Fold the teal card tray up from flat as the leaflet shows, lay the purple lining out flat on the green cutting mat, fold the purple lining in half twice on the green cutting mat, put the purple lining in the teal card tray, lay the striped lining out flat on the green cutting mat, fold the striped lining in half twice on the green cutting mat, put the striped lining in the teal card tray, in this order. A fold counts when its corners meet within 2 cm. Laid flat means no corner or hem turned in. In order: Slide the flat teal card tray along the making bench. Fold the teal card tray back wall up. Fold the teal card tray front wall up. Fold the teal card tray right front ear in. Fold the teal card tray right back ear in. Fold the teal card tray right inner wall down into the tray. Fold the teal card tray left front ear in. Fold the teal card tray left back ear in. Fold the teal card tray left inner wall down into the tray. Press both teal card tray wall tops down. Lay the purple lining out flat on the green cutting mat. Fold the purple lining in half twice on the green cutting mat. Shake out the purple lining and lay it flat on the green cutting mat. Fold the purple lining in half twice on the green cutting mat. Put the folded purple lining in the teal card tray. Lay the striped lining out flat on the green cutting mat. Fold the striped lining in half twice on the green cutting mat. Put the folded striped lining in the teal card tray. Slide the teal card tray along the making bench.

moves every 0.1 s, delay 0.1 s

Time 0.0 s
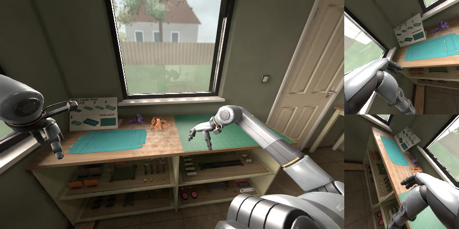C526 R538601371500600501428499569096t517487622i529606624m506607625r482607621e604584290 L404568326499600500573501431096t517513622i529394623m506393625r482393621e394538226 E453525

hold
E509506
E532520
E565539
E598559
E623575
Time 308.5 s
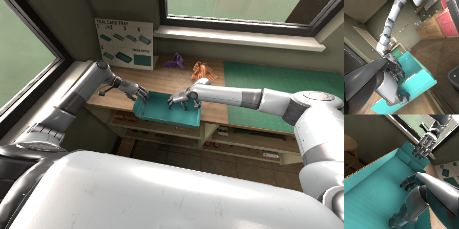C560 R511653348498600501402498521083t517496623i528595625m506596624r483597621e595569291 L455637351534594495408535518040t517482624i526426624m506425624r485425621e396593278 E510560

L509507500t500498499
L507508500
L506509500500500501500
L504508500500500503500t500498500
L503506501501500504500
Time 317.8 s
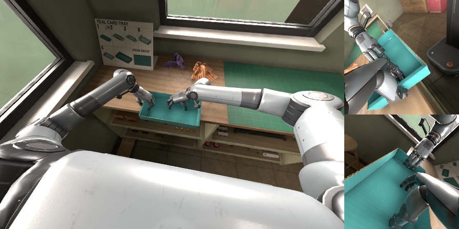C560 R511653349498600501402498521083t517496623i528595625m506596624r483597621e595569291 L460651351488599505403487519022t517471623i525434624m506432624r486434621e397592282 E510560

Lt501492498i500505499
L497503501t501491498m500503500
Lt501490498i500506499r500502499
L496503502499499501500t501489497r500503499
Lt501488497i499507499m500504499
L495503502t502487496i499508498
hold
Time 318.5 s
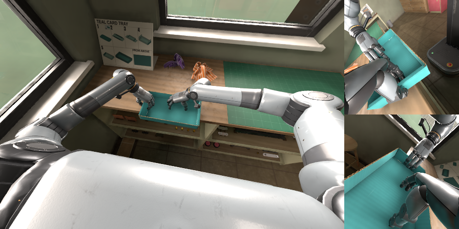C560 R511653349498600501402498521083t517496623i528595625m506596624r483597621e594569291 L459651351488599504403487519021t517470623i525434624m506432625r486435621e397591282 E510560

L495502502t502486496i499509498m500505499
L495502502500500501500
Lt502485495i499510497m500506498
hold
Lt502483494i499512496m500507497r500504499
hold
Lt503482493i499513496m500508497
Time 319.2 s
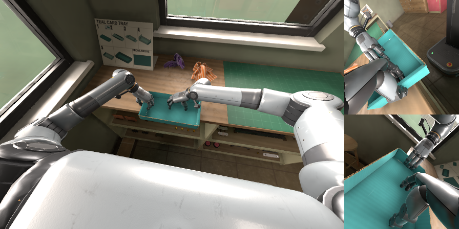C560 R511653348498600501402498521083t517496623i528595625m506596624r483597621e594569291 L459651351488599504403488519019t517468622i525434624m506432624r486435621e397591282 E510560

Lt503481493
hold
Lt503479492i499514496r500505499
hold
hold
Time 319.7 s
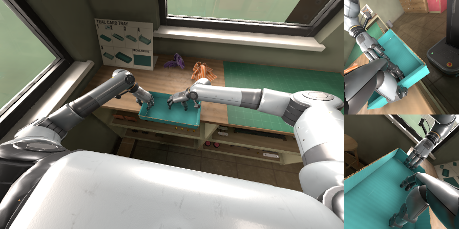C560 R511653348498600501402498521083t517496623i528595625m506596624r483597621e594569291 L459651351488599504403488519018t517468622i525434624m506432624r486435621e397591282 E510560

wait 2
L496501502
L496500502499500500500
L496499502499500499500
R502508499 L496499502t503477492i499516495m500510497r500506498
L496498502500499499500
L497497502500499498500
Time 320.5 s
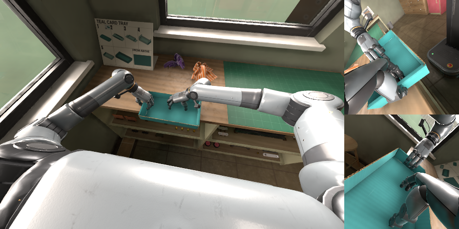C560 R511653348498600501402498521083t517497623i528595625m506597624r483597621e595569291 L458651351490599504403489520018t517468622i525434624m506433624r486435621e397591282 E510560

L497497502500500498500
L498496502499500498500t504477491i499516495m500509497
hold
L499497501500500499500i499516495m500509497
hold
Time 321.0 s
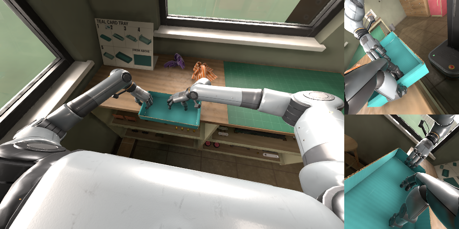C560 R511653348498600501402498521083t517497623i528595625m506597624r483597621e595569291 L458650351494600502402493520010t517464622i525437624m506437624r486438621e396591281 E510560

hold
L501498501t503479492i499515495r500503499
hold
R503508499 Lt503480492i499514495m500506498r500503499
Lt503479491i499514495m500507498r500501500
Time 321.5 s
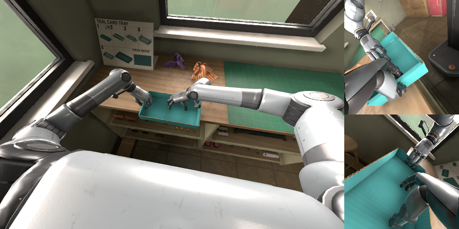C560 R511653348498600501402498521083t517496623i528595625m506596624r483597621e595569291 L457650351494600503402494520004t517461622i525441624m506440623r486440620e396591281 E510560

hold
Lt504478491i499514495r500501500
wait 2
L501499500500500503500
L501500501501500506500
L500501501502500507500
L500502501502500507500
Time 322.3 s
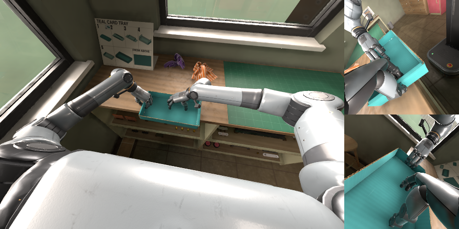C560 R511653348498600501402498521083t517497623i528595625m506597624r483597621e595569291 L457650351489599504403488520004t517462622i525441624m506441624r486440620e397591281 E510560

L500502500501500507500
R502508498 L499503501501500507500
L499504501501499507500
L498504501501499506500
L498504501
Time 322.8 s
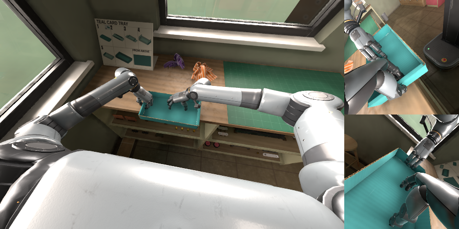C560 R511653349498600501402498521082t516498623i528595625m506598624r483597621e595569291 L457651351477597506405476518005t517462623i525441624m506441624r486441620e397590284 E510560

R502509499
hold
hold
L500501502500500500500
hold
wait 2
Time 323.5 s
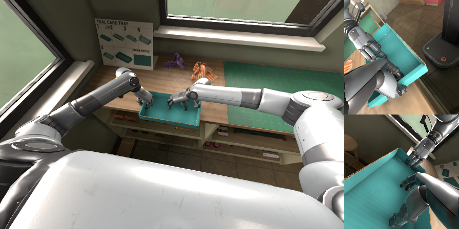C560 R511653349498600501402498521083t517497623i528595625m506597624r483597621e595569291 L458650351477597507405476518005t517462623i525441624m506441624r486441620e397590284 E510560

L500501501500500500500
Lt503477489i499514494m500505498r500502500
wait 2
Lt503478491i499513495r500502499
L499502501t501489496i500506498m500502499r500501500
L498503501499500502500t500500501i500499500m500499500r500499500
L497503501t500501500
Lt500501500i500499500m500498500r500498500
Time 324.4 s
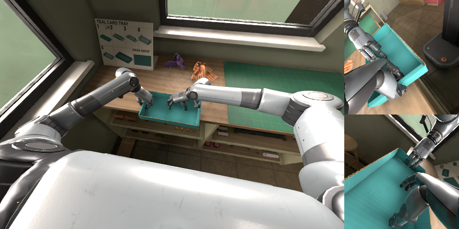C560 R511653349498600501402498521083t517497623i528595625m506597624r483597621e595569291 L457651351476597507405475519007t517464623i525440624m506440624r486441620e397590284 E510560

Lt500502499i500498500m500498500r500497500
Lt500503500i500497500m500497500r500496500
Lt500508500i501493500m500493500r499493500
Lt500508501i501493500m500492501r500495500
Li501493500m500493501
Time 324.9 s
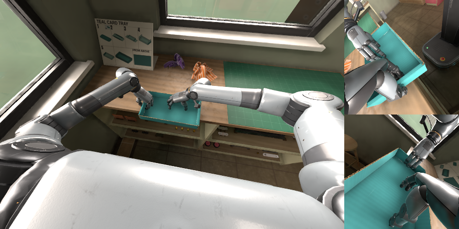C560 R511653349498600501402498521083t517497623i528595625m506597624r483597621e595569291 L457651351475597506405475519019t517469623i525434624m506434624r486434620e397590284 E510560

Li500499501m500499501r500499501
L501501501500500499500m500502500
L501500501500500498500i500502500
L500500501500500498500i500501500
L501499501499500498500
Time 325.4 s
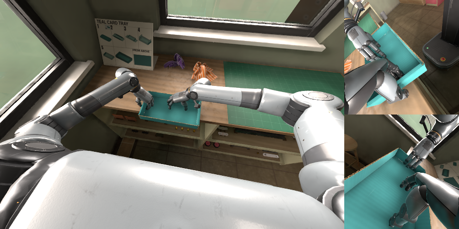C560 R511653349498600501402498521083t517497623i528595625m506597624r483597621e595569291 L457651351477597506405476519025t516473624i525432625m506432624r486432621e397590284 E510560

L501498501499500497500
L501498501499500496500
L500499501499500497500
hold
hold
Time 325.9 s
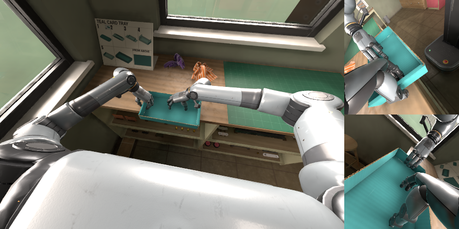C560 R511653349498600501402498521083t517497623i528595625m506597624r483597621e595569291 L457650351482598505404481519025t516474624i525433625m506432624r486432621e397590283 E510560

R502508498i500498500m500498501r500495500
R502504498t500507501i500495500m500496501r501492500 L500499501
R503499499t501518502i499490501m500493501 L500496501500500499500
R503492499t501528500i499485500m500490500 L500494501499500498500
R503486499t502529499i499485500m500489500r500498500 L500493501499500497500
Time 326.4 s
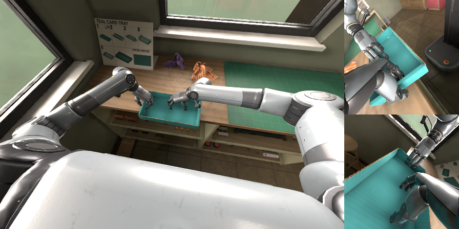C560 R512653348499600500402499521067t517506625i527588626m506593625r484589621e595569290 L457649351483598505403482519025t516474624i525433625m506432624r486432621e396590282 E510560

R505481499t501522496i499486498m500490499r500495500 L500491501500500496500
R500500500t502522493i499481496m500483498r501490500 L500500499500500500500
Rt501518493i499482496m500482498r501486500
Rt501513495i499486497m500485499r501484500
Rt500508497i499491498m500489499r501488500 L500500501
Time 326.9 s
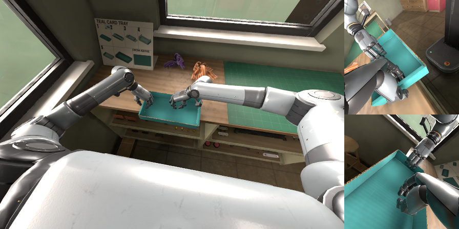C560 R512650348499600500402499521003t519544617i525559621m506568622r485574621e596568290 L457648351485599504403484519025t516474624i525433625m506432624r486432621e396589282 E510560

R500500499t500505499i499494499m500493499
Rt498479507i501511504m500504502r500499500
R502497499t498477507i501513504m500508503r500503500 L500499500
R504494500 L500497501500500499500
R506489500r500502500 L500494501500500498500
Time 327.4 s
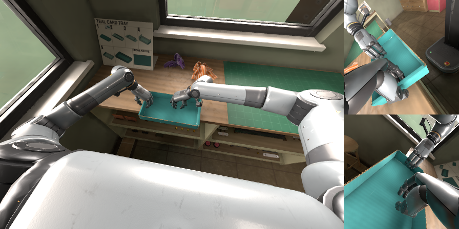C560 R512649347499600500402499521023t517528623i525568625m506569624r485570621e597567290 L457647351485599504403484519025t516474624i525433625m506432624r486432621e396589282 E510560

R507486498t500497500m500501500 L500493500499500498500
R510484497 L500491500499500498500
R513483497 L499490501499500497500
R515484498 L499490501499500496500
R517486497 L499491502499500496500
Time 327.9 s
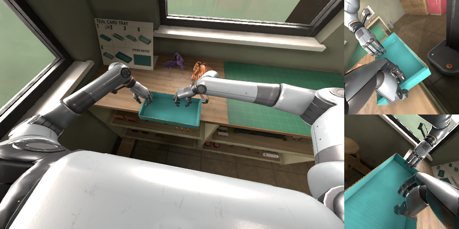C560 R519640346499600500402499521030t517523624i526570625m506571625r485571621e603562287 L457642351491600503402490519025t516474624i525433625m506432624r486432621e395588282 E510560

R520490495500500501500e515490489 L499491503500500496500
R522493494 L499492503500500496500
R523496494500499502500 L498493503499500496500
R524499493 L498494504499500496500
R524501493500500501500 L498496505499500496500
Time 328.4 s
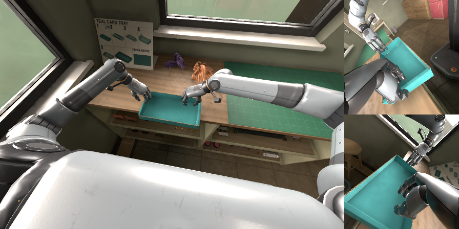C560 R530637343497600501402497520030t517523624i526570625m506571625r485571621e611559279 L457638353498600502402498519025t516474624i525433625m506432624r486432621e395588282 E510560

R524500494500500502500 L497497505499500496500
R523500494 L497498505499500496500
R523502494500500501500 L497499506499500497500
R521503495501500501500e508497488 L496501507500500498500
R519504496 L496502507500500498500
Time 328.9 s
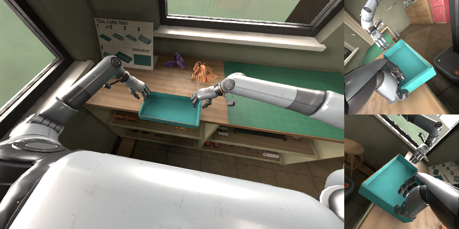C560 R542637340494600502402494521030t517523624i526570625m506571625r485571621e617558272 L455637356504600500402504519025t516474624i525433625m506432624r486432621e396588283 E510560

R515504498 L496502506
R511504498 L497502505
R507503499 L498501504
hold
R501500499
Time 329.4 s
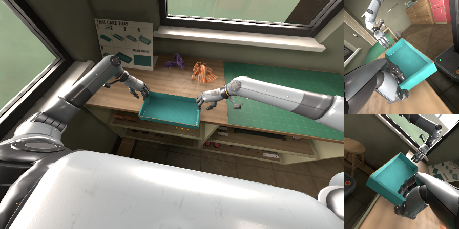C560 R548640339494600502402493520030t517523624i526570625m506571625r485571621e619559268 L454639359506600500402506519025t516474624i525433625m506432624r486432621e397589285 E510560

hold
hold
hold
L500500499
L500499498
hold
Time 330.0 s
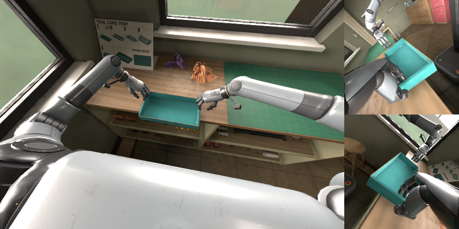C560 R548640339494600502402494520030t517523624i526570625m506571625r485571621e619559268 L454639358506600500402505519025t516474624i525433625m506432624r486432621e397589285 E510560

hold
hold
R500501500 L500501500
R499506500 L501506500
R499510500 L501510500
R499511500 L501512500
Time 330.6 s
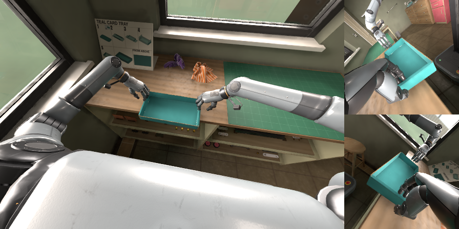C560 R548642339494600502402494520030t517523624i526570625m506571625r485571621e619559269 L454640358506600500402506519025t516474624i525433625m506432624r486432621e397589285 E510560

R500511500 L501511500
L500512500i500499500
R502508500i500501499 L500510500
R502508500498500499500m500503503 L499509500499500501500i500497501
Li500496502
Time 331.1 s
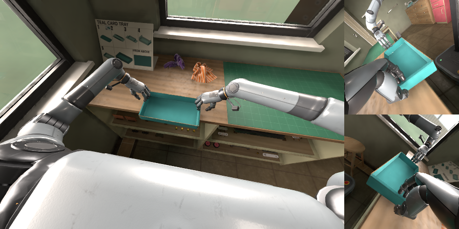C560 R547643340493600504402492520030t517523624i526570625m506569623r485571621e618561270 L455642359507600500402507519023t516474624i525435624m506433624r486432621e398590286 E510560

Rm500504503 L498508500i500495502m500500501
Rm500504504 Lm500500501
Rm500505504 L499508500i500495501
Li500494501
Rm500506504
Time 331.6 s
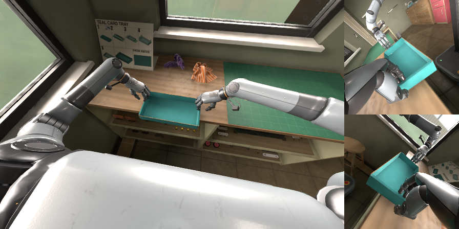C560 R547642340493600503402492520030t517523624i526571624m506569623r485571621e618561270 L455641359507600500402507519024t516474624i525435624m506432625r486432621e398590286 E510560

hold
Rm500506504 Li501493502
Rm500507504
hold
Li501493501
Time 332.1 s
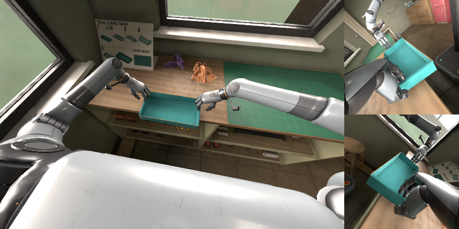C560 R547642340493600504402492520030t517523624i526571624m506570624r485571621e619561270 L454641359507600500402507519025t516474624i525433625m506432625r486432621e398590286 E510560

Lm500501500
R502508500 L500507500
R502505500m500507504 L500504500
R501503500 L500503500m500502500
R501503501 L499502501i500502500
R501503502m500506502 L500502502i500505499m500500501
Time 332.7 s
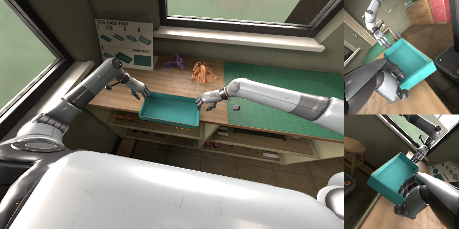C560 R548642340493600503402493520031t517523624i526571624m506571626r485571621e619560269 L454641358506600500402506519027t516474624i526427625m506433624r486432621e398590285 E510560

R502503505 L502502505
R504503508m500505501 L504503508m500499501
R506502510m500499499 L506503510i500501500
R508501510m500497498 L507503510m500497501
R508502510m500495498 L508502510m500496501
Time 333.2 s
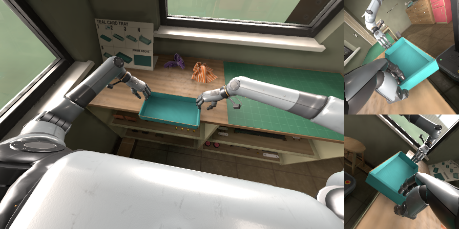C560 R549642342494600502402493520034t517523624i526571624m506576627r485571621e618561270 L456641361506600500402506519023t516474624i525432625m506435624r486432621e400590287 E510560

R509503511m500495497 L509502510m500496502
R510503511i500500501m500495498 L510502511m500496502
R513503510m500495498 L512503510m500496502
R515503508 L514503509
R515504507 L515503507m500495502
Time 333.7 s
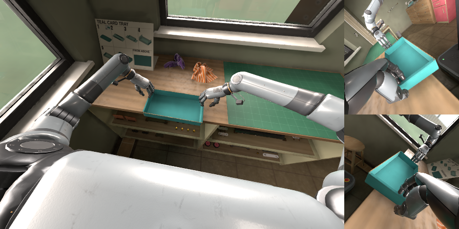C560 R554642348493600502402493520031t517523624i526570624m506572624r485571621e617563272 L461641366506600500402506519024t516474624i525432625m506434624r486432621e405590293 E510560

R516504507m500496499 L516502506
R517504506 L516502506
R517504506m500496499 L516503506m500495502
R517504506i500502501 L517502506m500494502
R517504505 L517502505
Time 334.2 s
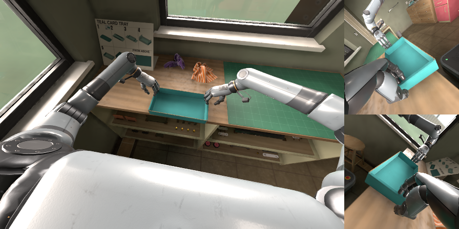C560 R562642351493600502402493520031t517523624i526570625m506571624r485571621e617564271 L469641370506600500402506519024t516474624i525432625m506433624r486432621e410591297 E510560

R517504505m500496499 L517502506
R518504505i500503500 L516503506
R518504505 L517503505
R517504506m500495499 L516502505
R517504506 L516502505
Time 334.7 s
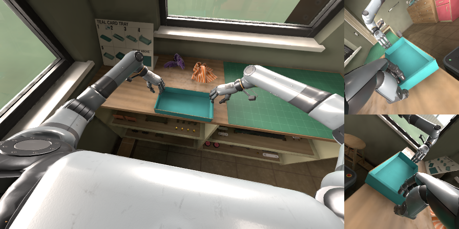C560 R571642354493600502402493520031t517523624i526570624m506571625r485571621e616565272 L478641372506600500402506519025t516474624i525432625m506432625r486432621e417591301 E510560

R516504505i500503501 L516502506
R515503504i500500501 L514503505m500498501
R514503504i500499500m500498500 L513503504
R513503504i500498499m500499500 L511502504m500499501
R511504504 L510502504
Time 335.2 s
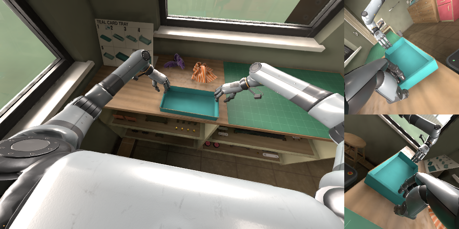C560 R578643356493600502402493520031t517523624i526572626m506569624r485571621e616566272 L485641375506600500402506519026t516474624i525432625m506430625r486432621e421591304 E510560

R508504503 L507503503
Rm500500501 Lm500500501
Lm500500501
Rm500500501 Lm500501500
hold
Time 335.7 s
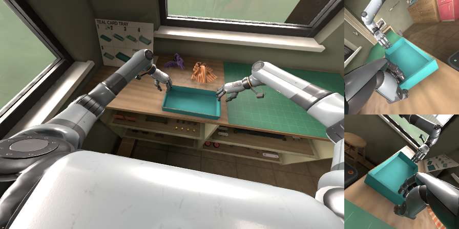C560 R581643357493600502402493520030t517523624i526571624m506569624r485571621e615566273 L488641376506600500402506519025t516474624i525432625m506431625r486432621e424591305 E510560

R502501500m500501502 L500499501
R502495501 L500492501
R501489501 L500485500
R500483499 L499481499500499500500m500501499
R499481497500502500500m500500499 L497480498500495500500
R499481495500507500500 L495481497500489500500
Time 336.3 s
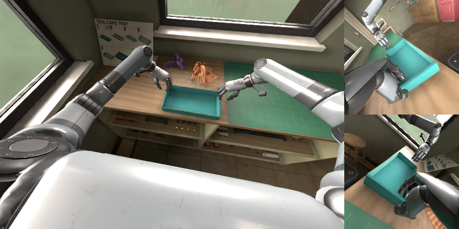C560 R581638356494600502402494520031t517523624i526571624m506570626r485571621e616564271 L487636375506600500402506519025t516474624i525432625m506432625r486432621e422590305 E510560

R498482494499512499500 L493483496500484500500
R499484494499514499500 L493484496500482500500
R498486493500514500500 L492486496500482500500
R498487492500515500500 L492487496500482500500
R499487493499515499500 L492487497500482501500
